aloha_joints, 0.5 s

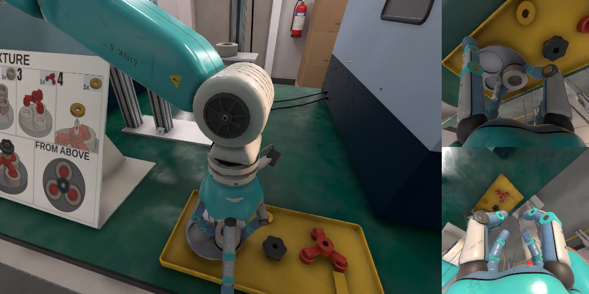R joints 73 54 -51 133 98 -102 -84, 312 -176 297, -1 1 -100, -100 4 1, 38, tips 0 -26 123, 26 0 123, 0 26 123, -26 0 123. L joints 80 22 -102 100 -102 63 16, 331 39 41, -5 0 -100, 15 -99 -1, 40, tips 0 25 123, 79 0 121, 0 -28 123, -84 0 118. Torso joints 473. Base. Head 12 36. Camera 162 17 331, 79 16 -59, 20 -98 0
[1.400, 0.381, -1.774, 1.744, -1.787, 1.092, 0.273, 0.31, 0.000, 0.025, 0.123, 0.079, 0.000, 0.121, 0.000, -0.028, 0.123, -0.084, 0.000, 0.118, 1.273, 0.949, -0.888, 2.322, 1.709, -1.788, -1.474, 0.30, 0.000, -0.026, 0.123, 0.026, 0.000, 0.123, 0.000, 0.026, 0.123, -0.026, 0.000, 0.123, 0.473, 0.000, 0.000, 0.000, 0.202, 0.631]

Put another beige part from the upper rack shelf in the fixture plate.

[1.495, 0.478, -1.696, 1.855, -1.690, 1.142, 0.434, 0.42, 0.000, 0.033, 0.122, 0.091, 0.000, 0.113, 0.000, -0.034, 0.123, -0.093, 0.000, 0.112, 1.273, 0.950, -0.887, 2.322, 1.711, -1.788, -1.474, 0.30, 0.000, -0.026, 0.123, 0.026, 0.000, 0.123, 0.000, 0.026, 0.123, -0.026, 0.000, 0.123, 0.472, 0.000, 0.000, 0.000, 0.201, 0.630]
